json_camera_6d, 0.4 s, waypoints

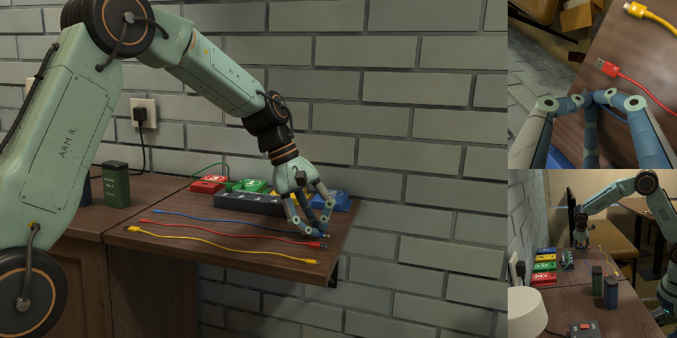R 128 119 877, 42 91 5, -82 35 46, 7, tips 0 -10 143, 12 4 144, -12 4 144. Base. Camera 1159, 1 -97 -26
{"arm": {"position": [0.128, 0.119, 0.877], "rotation": [-0.396, 0.234, -0.888, -0.816, 0.355, 0.457], "gripper": 0.007, "thumb": [0.000, -0.010, 0.143], "index": [0.012, 0.004, 0.144], "middle": [-0.012, 0.004, 0.144]}, "base": [0.000, 0.000, 0.000]}

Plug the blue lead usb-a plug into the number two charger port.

{"arm": {"position": [0.131, 0.116, 0.875], "rotation": [-0.396, 0.234, -0.888, -0.816, 0.353, 0.457], "gripper": 0.000, "thumb": [0.000, -0.010, 0.143], "index": [0.005, 0.003, 0.141], "middle": [-0.004, 0.002, 0.141]}, "base": [0.000, 0.000, 0.000]}
